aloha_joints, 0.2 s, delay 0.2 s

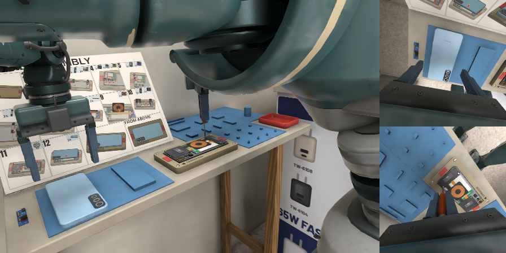R joints 80 20 -83 105 -98 97 24, 391 -23 86, -1 -2 -100, -87 49 0, 15. L joints 86 79 -92 122 -94 85 43, 362 341 74, 0 0 -100, 1 -100 0, 92. Torso joints 382. Base. Camera -116 395 271, 77 -56 -31, -60 -80 -6
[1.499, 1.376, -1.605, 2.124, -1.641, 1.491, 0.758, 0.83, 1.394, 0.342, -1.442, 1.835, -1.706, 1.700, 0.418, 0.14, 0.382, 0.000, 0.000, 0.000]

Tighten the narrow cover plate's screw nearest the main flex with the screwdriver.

[1.499, 1.375, -1.605, 2.123, -1.641, 1.491, 0.758, 0.83, 1.389, 0.345, -1.446, 1.829, -1.710, 1.693, 0.391, 0.00, 0.382, 0.000, 0.000, 0.000]
